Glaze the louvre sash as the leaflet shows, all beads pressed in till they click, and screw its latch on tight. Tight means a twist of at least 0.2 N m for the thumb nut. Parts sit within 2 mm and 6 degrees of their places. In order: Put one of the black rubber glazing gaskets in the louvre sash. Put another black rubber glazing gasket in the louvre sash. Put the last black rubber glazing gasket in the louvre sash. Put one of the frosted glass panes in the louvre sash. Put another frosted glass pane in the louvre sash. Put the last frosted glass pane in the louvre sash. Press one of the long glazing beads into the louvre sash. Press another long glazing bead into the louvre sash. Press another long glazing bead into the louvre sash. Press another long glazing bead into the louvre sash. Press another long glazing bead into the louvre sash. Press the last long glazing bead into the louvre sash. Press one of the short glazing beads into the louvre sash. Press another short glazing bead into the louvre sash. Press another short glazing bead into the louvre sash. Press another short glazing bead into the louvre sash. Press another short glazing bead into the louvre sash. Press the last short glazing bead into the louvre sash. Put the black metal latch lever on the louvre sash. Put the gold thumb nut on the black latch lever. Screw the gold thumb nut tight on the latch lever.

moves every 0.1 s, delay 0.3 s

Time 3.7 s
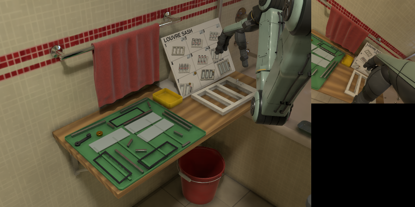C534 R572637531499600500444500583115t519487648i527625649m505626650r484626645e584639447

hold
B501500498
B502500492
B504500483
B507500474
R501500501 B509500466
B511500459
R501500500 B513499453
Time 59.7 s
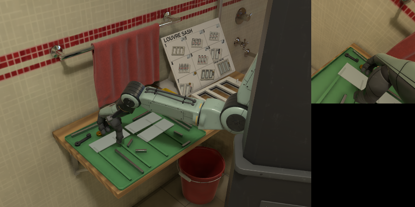C534 R459702495499600500432500574067t520514648i531599650m508599650r487548580e561640441

R500503501
R501501500m501500500
R503501497
R506501494
R507500493
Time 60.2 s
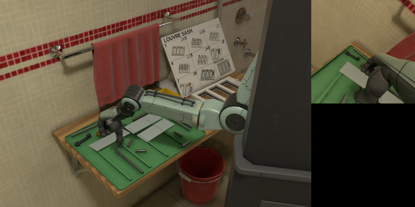C534 R458706495499600500432500574067t520514648i531599650m508599650r487548580e561640442

R506500494
R500501501500500499500m499498500
R494502508
R494505508
R498508503m500499500
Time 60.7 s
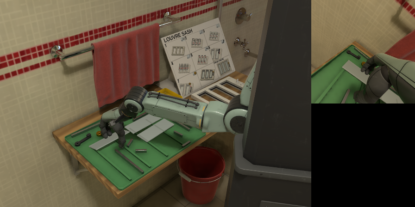C534 R461706493499600500432499574068t520514648i531599650m509601650r487548580e564641440

R501507500500500500500
hold
Rm500501502
hold
Rt500499500i500501500m500502502
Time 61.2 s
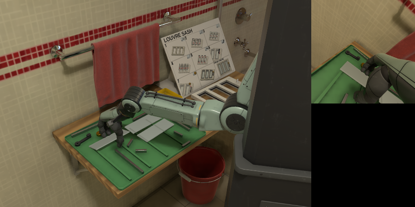C534 R459707495499600501432498574066t520514648i531599650m508598649r487548580e561640442

Rm500503502
R502504498m500503502
R502498499t500499500
R501491499m500502501
R500487500
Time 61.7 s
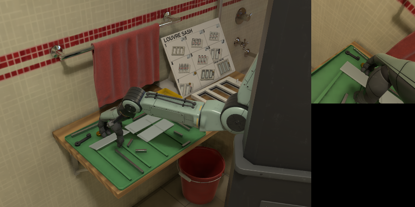C534 R459707495498600502432498574067t519513648i531599650m508599650r487548580e561640441

R499489500499500500500m500499499
R500494500
R500498500
hold
hold
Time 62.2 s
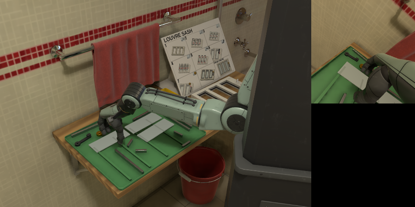C534 R459703495499600500432499574069t519512648i531600650m508601651r487548580e562640441

hold
hold
hold
R500498500
R499497500
R499499500
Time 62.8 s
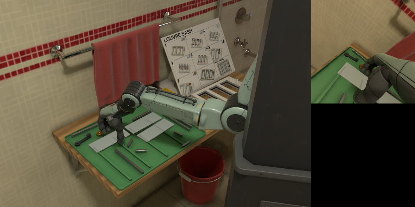C534 R459702495499600500432500574069t519512648i531600650m508600650r487548580e562640441

R500502500
R500503500
hold
hold
hold
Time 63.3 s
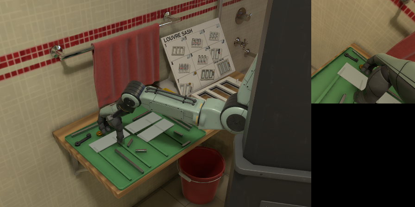C534 R459702495499600500432500574069t519512648i531600650m508600650r487548580e561640442

R500504500
R499508499
R500508500
R501506500
R501503500
hold
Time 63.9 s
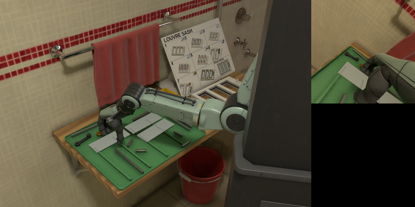C534 R459704495499600500432500574069t519512648i531600650m508600650r487548580e561640442

R503500497
R506500494m500500499
R507500492
R506500493
R499500502
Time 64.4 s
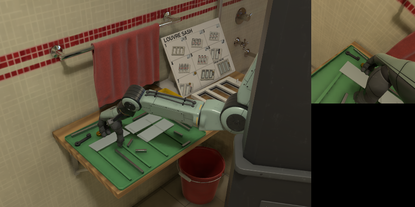C534 R459706494499600500432500574069t519512648i531600650m508600650r487548580e562640441

R493502509500501499500
R493505508
R497508503500500500500m501500501
R500505500
R502504498
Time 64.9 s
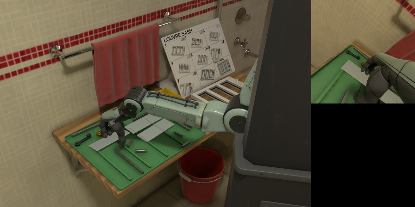C534 R460706494499600500433500574069t519512648i531600650m508600649r487548580e562640441

Rm500500501
hold
hold
hold
R502503499
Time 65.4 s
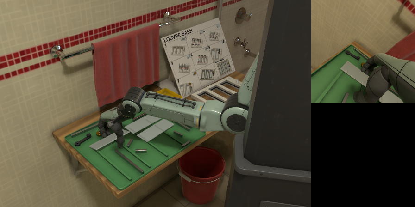C534 R459707495499600501433498574069t519512648i531600650m509601650r487548580e561640441

R501497499m500499501
R500490500
R500487500
R500489500
R501495500
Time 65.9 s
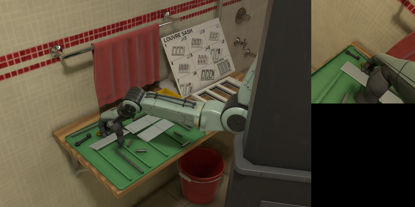C534 R459706495499600501433499574069t519512648i531600650m509601650r487548580e562640441

hold
R500500500
hold
hold
hold
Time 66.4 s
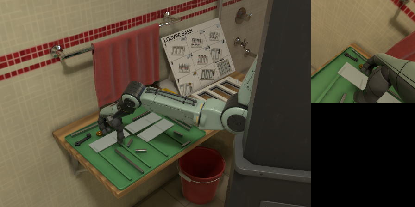C534 R459702495499600500433499574069t519512648i531600650m508600650r487548580e562640441

hold
R499498500
R499497500
R499499500m500501499
R499502500
hold
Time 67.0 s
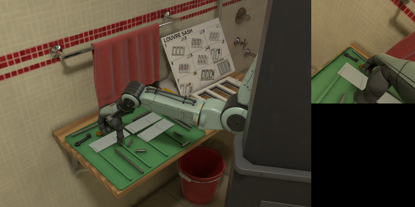C534 R459701495499600500433499574069t519512648i531600650m508600650r487548580e562640441

R500501501
hold
R500500500
hold
R501505499500499500500
R501509499
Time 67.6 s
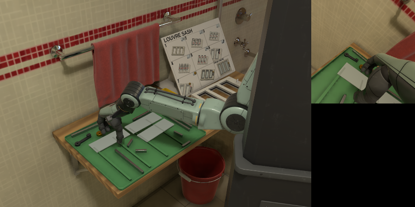C534 R459702495500600500433500574069t519512648i531600650m509601649r487548580e561640442

R500509500
R500506500
hold
hold
R503500497m499499501
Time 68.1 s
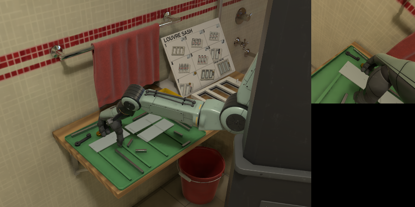C534 R459705495500600500432500573069t519512648i531600650m509601649r487548580e561640442

R506500494
R507500493
R506501494
R500501501
R493502508
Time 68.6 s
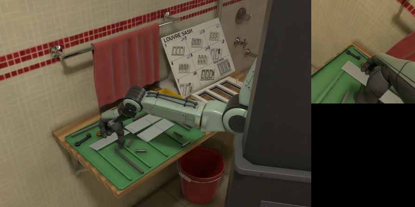C534 R460706493499600500432499573069t519512648i531600650m508601650r487548580e563640441

R493506507m501498499
R497509503
R501507500m501500500
hold
Rm500501502
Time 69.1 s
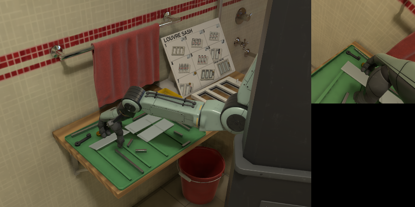C534 R459707495499600501432499573068t519512648i531600650m508599649r487548580e561640441

hold
R501504499m500501502
R501497498
R501490497
R500487499
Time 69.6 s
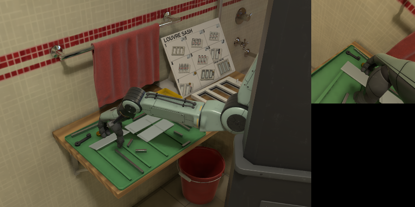C534 R459707495498600501432498573069t519512648i531600650m508600649r487548580e561640441

R500489500499500500500m500499499
R500493500
hold
hold
hold
